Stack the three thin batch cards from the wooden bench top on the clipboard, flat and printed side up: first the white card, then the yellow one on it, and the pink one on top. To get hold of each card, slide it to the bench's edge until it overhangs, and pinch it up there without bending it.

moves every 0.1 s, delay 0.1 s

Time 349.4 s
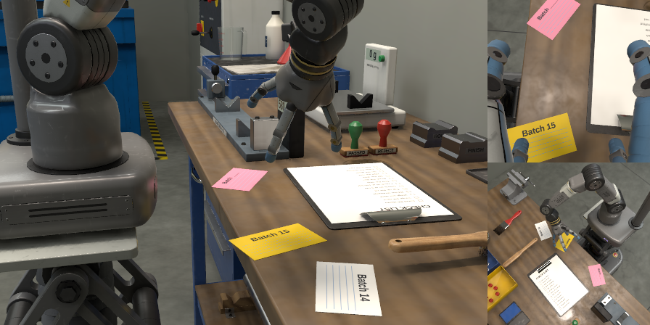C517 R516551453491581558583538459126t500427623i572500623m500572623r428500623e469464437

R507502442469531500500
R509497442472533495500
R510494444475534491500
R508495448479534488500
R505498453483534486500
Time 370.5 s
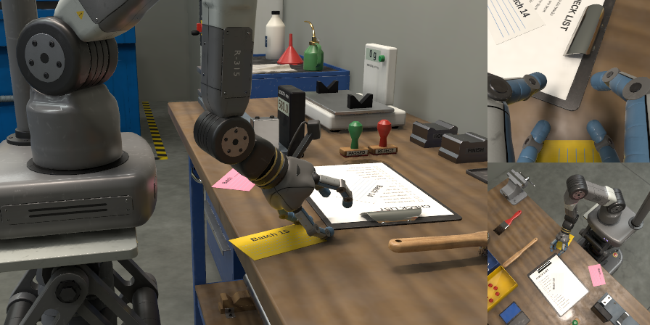C517 R528584450568563538496555417057t500464623i536500623m500535623r464500623e485480430

Rm500502501
hold
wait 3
R499499499
R498500498
R496501497
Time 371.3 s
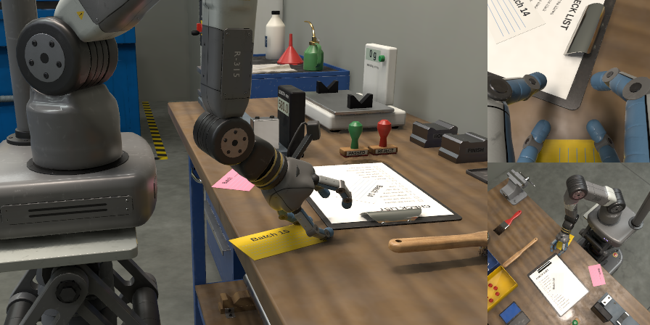C517 R528584450567563538496555417057t500464623i536500623m500535623r465500623e485480430

R491501495500499500500m500502500
R486500493500497500500
R483500490500495500500
R482500489500493500500m500504501r497500501
R482500488500492500500
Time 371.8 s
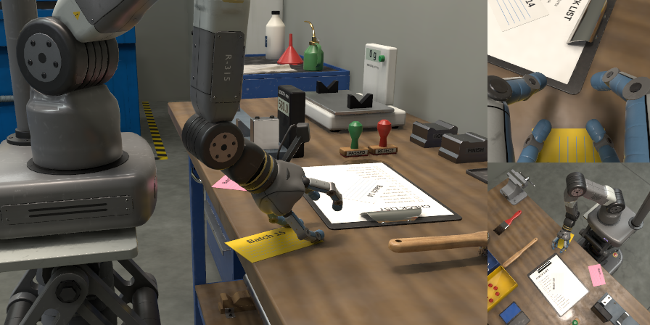C517 R523584448566563541500555416056t500464623i536500623m500534623r466500623e483480425

R484500488500492500500m500504501
R486501490500494501500r497500501
R490499492500495501500m500504500r496500501
R495493496m500505500
R499487499
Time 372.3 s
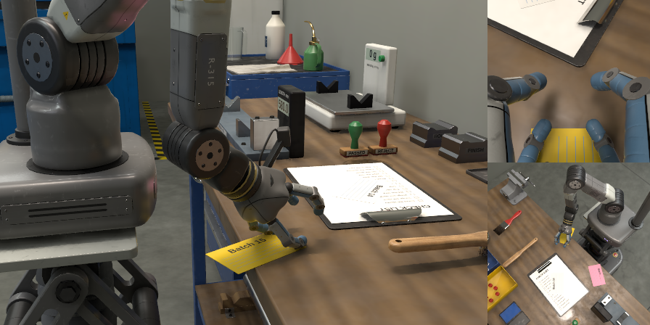C517 R515584443560563549510555417057t500464623i536500623m500535623r465500623e478480417

R500489501m500501500r500500499
Rm500498500r501500499
Rr502500499
R499499499r501500500
R498499498501500499500t500505500i494500500m500494500r506500500
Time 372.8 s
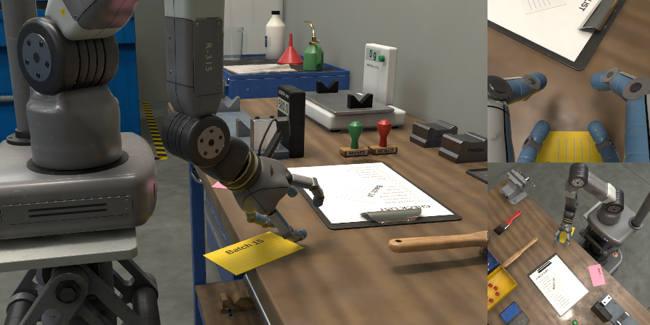C517 R515581443560563549510555417059t500464623i536500623m500537623r464500623e476477418

R491499491502502497500t500501500i498500500m500498500r502500500
R483499482503504495500t500505499i492500498m500492498r507500498
R473499473505505493500t500504500i495500500m500495500r505500500
R466499467507506491500
R463499465507508490500t500503501i497500501m500497501r503500501
